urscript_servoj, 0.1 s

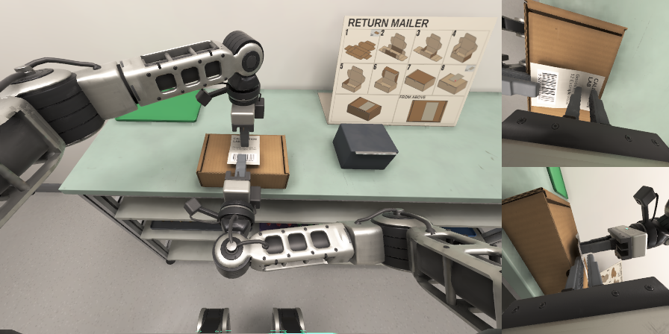R joints 38 11 -94 107 -51 -100 -2, 416 20 83, 100 -5 -4, 4 -1 100, 9. L joints 80 11 -84 72 80 -91 -31, 498 14 78, 0 0 -100, 100 -3 0, 16. Torso joints 427. Base. Head 0 52. Camera 114 0 443, 62 0 -78, 0 -100 0
servoj([0.6626, 0.1862, -1.6447, 1.8589, -0.8925, -1.7384, -0.0274]) # right
rq_move(233) # right
servoj([1.4021, 0.1842, -1.4611, 1.2619, 1.3890, -1.5938, -0.5347]) # left
rq_move(218) # left
set_torso([0.427])
set_base([0.000, 0.000, 0.0000])
set_head([-0.0017, 0.9009])

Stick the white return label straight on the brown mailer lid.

servoj([0.6611, 0.1869, -1.6469, 1.8553, -0.8900, -1.7371, -0.0271]) # right
servoj([1.3964, 0.1860, -1.4645, 1.2632, 1.3859, -1.5866, -0.5356]) # left
set_base([0.000, 0.000, -0.0005])
set_head([0.0002, 0.9000])
